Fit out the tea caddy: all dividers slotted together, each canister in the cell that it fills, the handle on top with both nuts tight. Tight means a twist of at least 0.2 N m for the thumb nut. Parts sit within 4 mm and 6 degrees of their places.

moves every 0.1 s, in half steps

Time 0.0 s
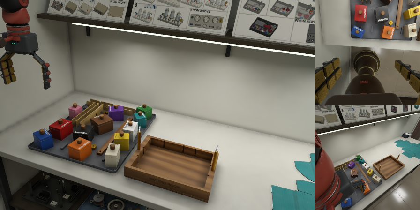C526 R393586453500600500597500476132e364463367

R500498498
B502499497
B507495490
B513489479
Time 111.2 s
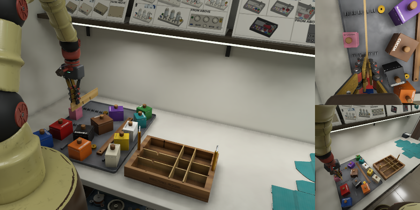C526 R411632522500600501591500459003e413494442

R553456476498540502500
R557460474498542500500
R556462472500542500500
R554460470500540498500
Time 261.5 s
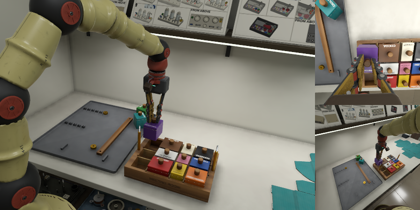C526 R505625475500600500595500467018e444516398

R511538491
R500518498
hold
hold
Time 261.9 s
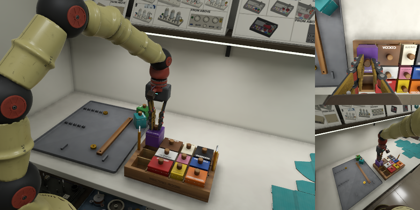C526 R506631474500600499595500469018e446517400

R500494496502500500500
hold
R500496498
R498498498
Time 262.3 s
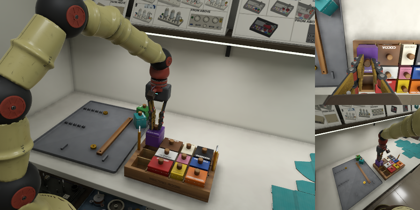C526 R506631474500600500595500469018e446517400

R498500498
R496502498
R498506496
R498508496
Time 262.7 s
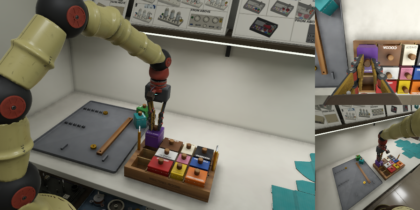C526 R506632474500600500595500469018e446518400

R500508496
R500508498
R500508496
R500508496
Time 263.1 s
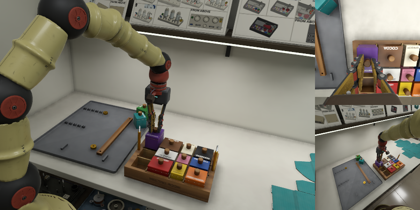C526 R506635474500600500595500469018e446518401

R500508496
R500508498
R500508498
R500508498
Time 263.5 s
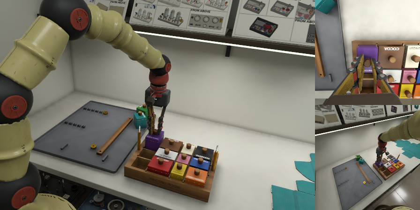C526 R506637474500600500595500469018e447519401

R500510496
R500510496
R500508496
R500508498
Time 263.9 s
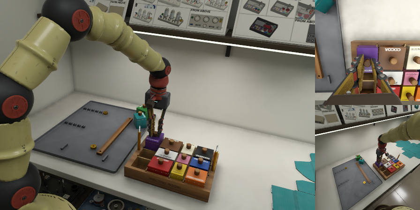C526 R506640474500600500595500470018e448520402

R498508498
R498510496
R498508496
R500508496
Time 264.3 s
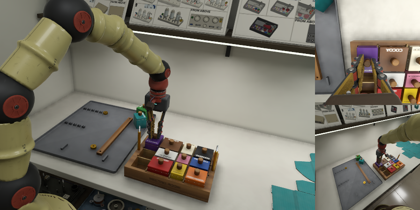C526 R506643474500600500595500469018e448520403

R500506498
hold
hold
hold
hold
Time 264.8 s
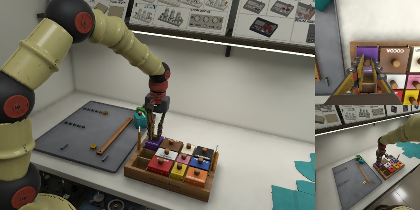C526 R506644474500600500595500469018e449521403

R500498496500500500516
hold
hold
hold
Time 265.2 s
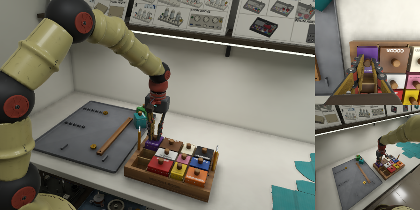C526 R506644474500600500595500469021e449521403

R498496498
R498496498
hold
hold
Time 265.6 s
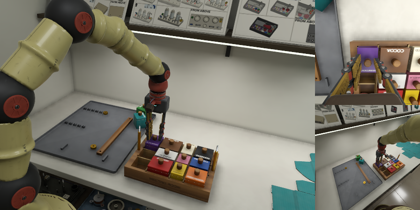C526 R506644474500600500595500469034e449521403

R500476496
R500458500500498500500
R491452525500488500500
R480470552500478500500
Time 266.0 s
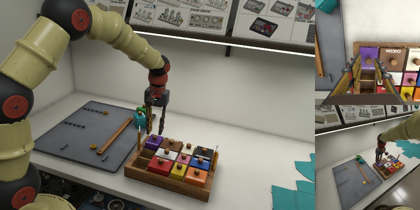C526 R504637477500600500597500474034e447519402

R471488573500470500500
R471498577500466500500
R471502577500464500500
R473502579502466500500
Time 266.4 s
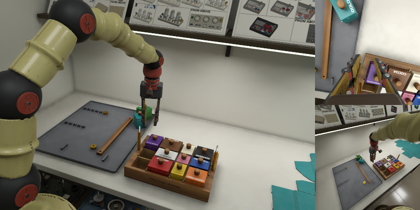C526 R499637493500600499600500497034e447523411

R471500579502466500500
R471502579502468500500
R468502581502472500500
R470502581502478500500
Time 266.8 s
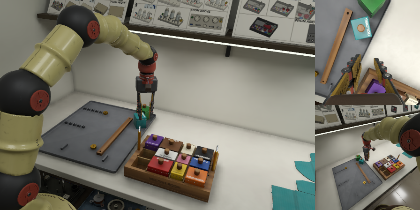C526 R493638510500600499598500518034e448528422

R472500581502482500500
R473502577502482500500
R476512572502484500500
R477526558502486500500
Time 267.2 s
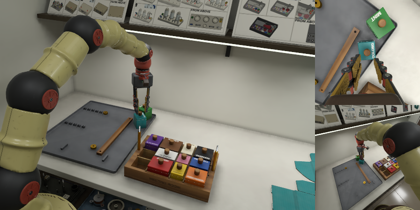C526 R488641525500600499596500530034e447535433

R486534535
R495532511
R500520496502500500500
hold
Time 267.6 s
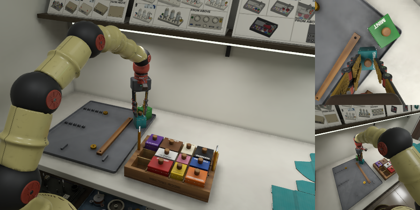C526 R486647529500600499595500532034e448540437

hold
hold
hold
R500496498500500500466
hold
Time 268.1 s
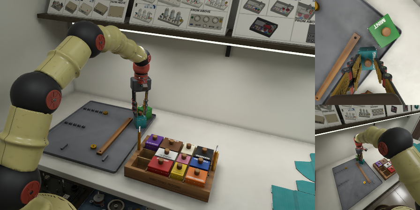C526 R486646529500600500595500532034e448540437

hold
hold
hold
hold
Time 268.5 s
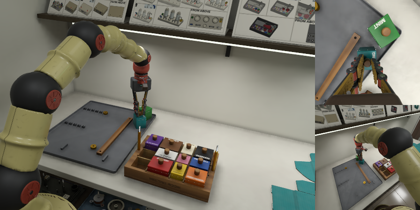C526 R486646529500600500595500532019e448540437

hold
hold
hold
hold
R501474492500498500500
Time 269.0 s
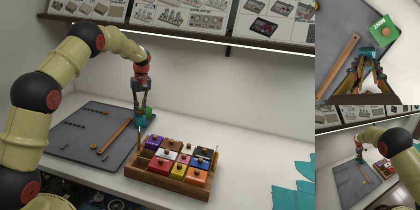C526 R486646529500600500595500532018e448540437

R500456484500496500500
R497450453502486500500
R493464421500476500500
R501466405500468500500
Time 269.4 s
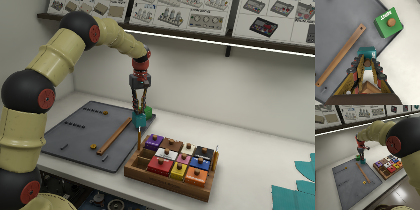C526 R486639519501600501590499543018e446532429

R512458413498464502500
R530446431498464502500
R544436447498462500500
R550432453498462500500
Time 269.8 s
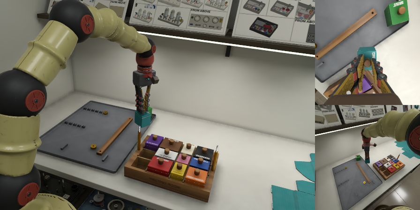C526 R492628506500600500576500565018e445524418

R547438445498464500500
R539458428500470500500
R529482409500474500500
R524494398498476500500
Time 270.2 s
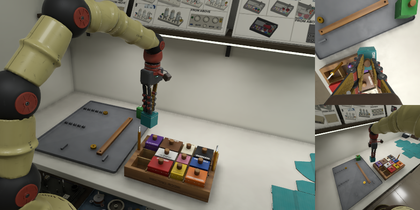C526 R499622491500600501561500579018e445519408

R522494398498478500500
R524494400498478500500
R523498402498478500500
R511498403498476500500
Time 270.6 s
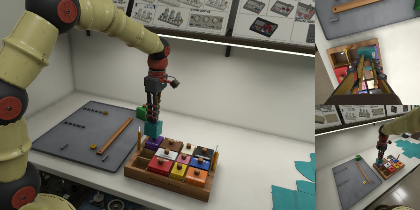C526 R504622471500600500548500588018e442514396

R493502407498478500500
R477520421500480500500
R472540442500486500500
R481548470498492500500
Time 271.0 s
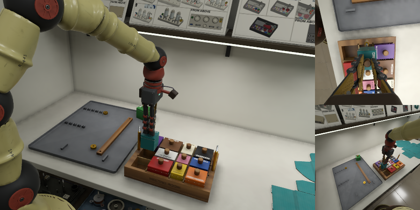C526 R500628457500600500537500593018e437512387

R491540491
R498520500
R498506498
hold
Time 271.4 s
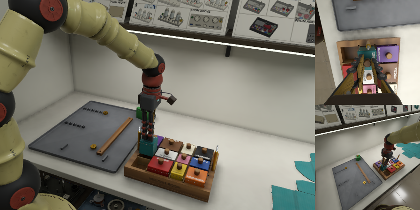C526 R499632457500600499537501593018e438513388

hold
hold
hold
R500498500
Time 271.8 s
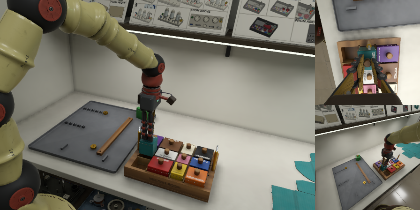C526 R499632457500600499537500593018e438513388

R500500500
hold
R500502498
R500506496
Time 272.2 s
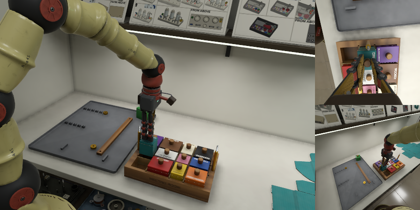C526 R499633457500600500537500593018e438513388

R498510496
R498510496
R500508498
R500508498
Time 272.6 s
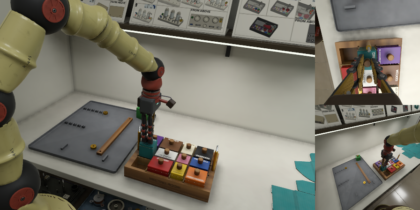C526 R499636457500600500537500593018e439513389

R500508500
R500510500
R500510498
R500510496
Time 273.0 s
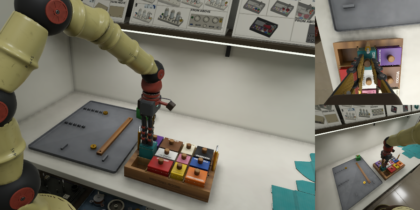C526 R499638458500600499537501593018e440514390

R498508496
R498508496
R498508496
R500510496
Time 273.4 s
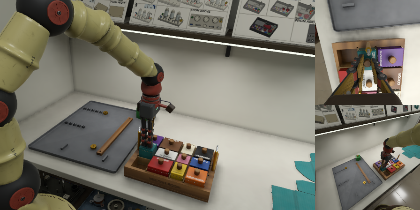C526 R499641457500600500537500593018e440515391

R500510498
R500508498
R500508498
R498506496
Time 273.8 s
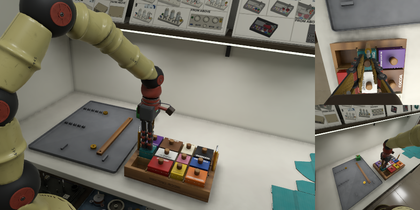C526 R499643458500600499537500593018e441515392

hold
hold
R500496498
hold
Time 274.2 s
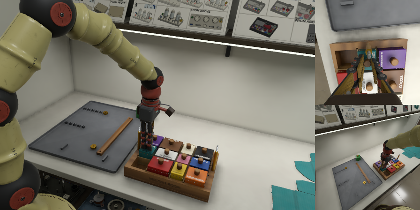C526 R499644457500600500537500593018e441516392

hold
hold
R500496496500498500516
hold
hold
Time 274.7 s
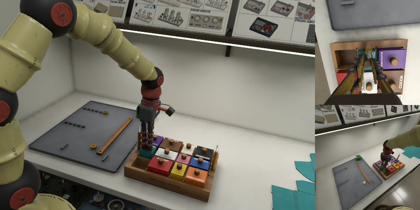C526 R499644457500600499536501593018e442516392

hold
R498498498
hold
hold
